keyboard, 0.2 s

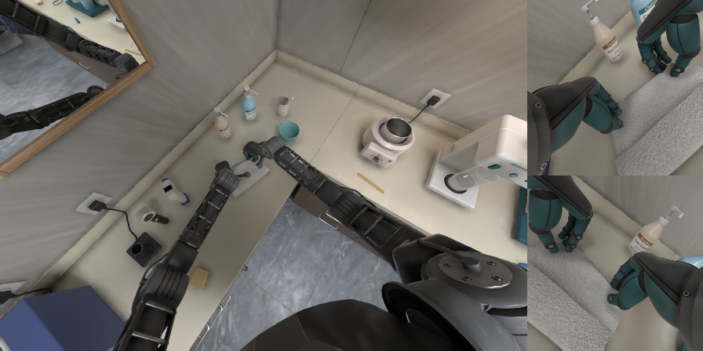R -61 787 425, -3 100 1, -78 -3 63, 14, tips 15 34 123, 21 62 125, 4 64 125, -13 62 122. L -167 788 337, 0 100 4, 46 4 -89, 12, tips 15 -33 125, 21 -58 128, 4 -62 126, -13 -62 122. Base. Camera 1696, 0 92 39, 100 0 0

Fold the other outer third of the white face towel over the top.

R> a1 r2 w1 z33 thumb 0 -5 -1 index 0 4 -1 middle 0 6 -1 ring 0 6 -1 L> a1 r2 w1 z36 thumb 0 4 -1 index -1 -8 -2 middle 0 -4 -1 ring 1 -5 -1
